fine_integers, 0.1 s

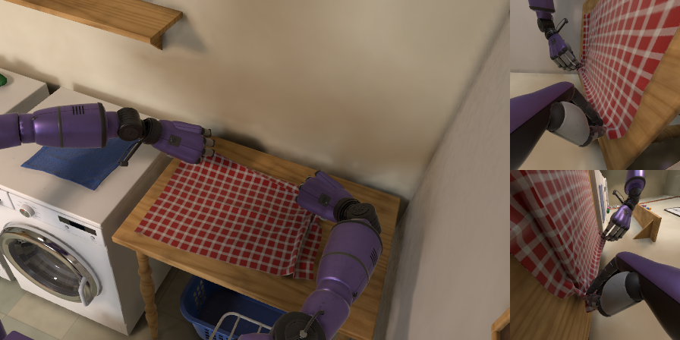R 1049 -649 53, 72 1 -70, 11 99 13, 0, tips 26 70 216, 37 96 220, 7 95 219, -22 93 212, -49 98 192. L 1077 -159 54, 72 0 -70, 1 100 0, 0, tips 26 -68 217, 37 -92 221, 7 -96 220, -22 -95 213, -49 -97 191. Camera -44 -713 1222, 68 19 -70, 36 -93 9
104883,-64929,5349,1949,23371,931,0,2567,7016,21638,3683,9643,22015,716,9511,21892,-2185,9311,21250,-4853,9763,19190,107720,-15916,5375,84,23430,-26,0,2560,-6808,21709,3659,-9246,22115,663,-9558,21957,-2240,-9476,21308,-4860,-9717,19143

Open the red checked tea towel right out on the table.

104896,-65022,5317,1970,23368,888,3694,2667,4816,21738,3683,11243,22015,716,11511,21892,-2185,11611,21350,-4853,11763,19090,107858,-15701,5306,37,23414,17,3513,2660,-4808,21809,3659,-11346,22115,663,-11458,21957,-2140,-11076,21308,-4860,-11417,19143
